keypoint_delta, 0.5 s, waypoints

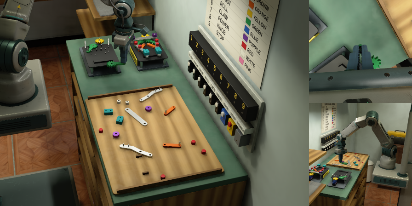R -90 928 1511, -1 100 -1, -26 -1 -96, 5. Base. Camera 1038, 2 60 80, 100 -3 0

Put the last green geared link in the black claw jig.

R445502631510501491490501515 B500500500
